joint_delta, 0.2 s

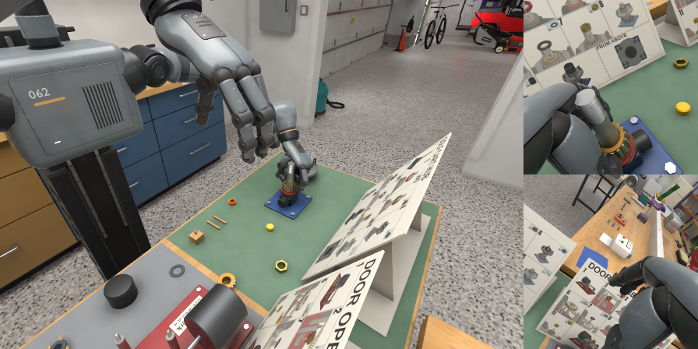R joints 98 39 -53 73 -114 95 -130, 611 22 404, 0 0 -100, 100 0 0, 96, tips 17 -13 122, 29 106 124, 6 107 125, -18 107 121. L joints -10 76 -6 120 70 -44 30, 506 348 65, -4 -31 -95, -100 6 2, 24, tips 16 -20 107, 27 -75 109, 6 -45 63, -14 -43 56. Torso joints 686. Camera 843 -201 554, -52 64 -57, 78 63 0

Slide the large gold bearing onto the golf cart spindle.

R502500501499501502499500 L501505492500496508505485t502493498i499508497m500500500r500500500 T498
